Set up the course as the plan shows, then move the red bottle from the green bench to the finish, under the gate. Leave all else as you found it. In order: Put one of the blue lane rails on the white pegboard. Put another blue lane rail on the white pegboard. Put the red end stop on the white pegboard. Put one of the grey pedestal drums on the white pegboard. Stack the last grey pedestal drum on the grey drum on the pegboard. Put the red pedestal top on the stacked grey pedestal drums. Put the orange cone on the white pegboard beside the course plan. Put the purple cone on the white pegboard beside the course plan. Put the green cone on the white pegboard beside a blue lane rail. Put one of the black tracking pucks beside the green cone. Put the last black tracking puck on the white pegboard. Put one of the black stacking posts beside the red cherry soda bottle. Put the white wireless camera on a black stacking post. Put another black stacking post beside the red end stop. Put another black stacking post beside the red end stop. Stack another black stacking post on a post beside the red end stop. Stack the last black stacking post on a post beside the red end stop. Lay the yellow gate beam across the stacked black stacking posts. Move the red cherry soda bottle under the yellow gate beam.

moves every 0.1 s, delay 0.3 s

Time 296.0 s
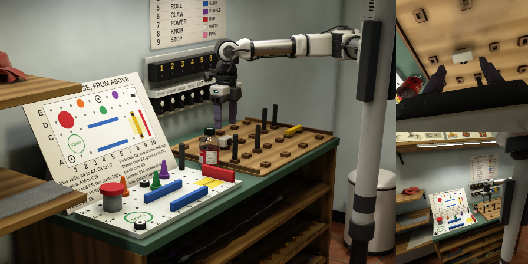C516 R518627701500600500558500582070e609564707

hold
R500505500
R500516500500500501500
R499526500
R499527499
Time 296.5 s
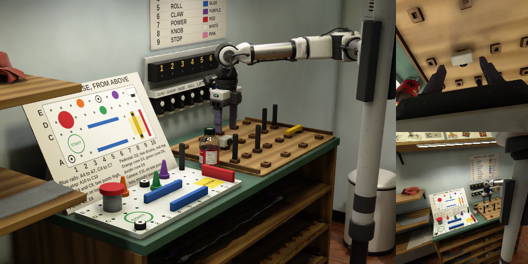C516 R519629701500600500558500582070e609565707

R500522499
R500511500
hold
R500500500
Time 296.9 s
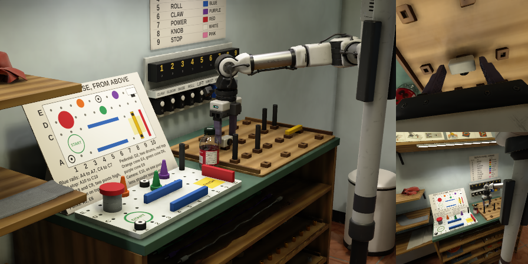C516 R518639701500600500558500582070e609569707

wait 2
R500500500500500500460
R500500500500500500460
R500500500500500500460
hold
R500500500500500500460
R500500500500500500460
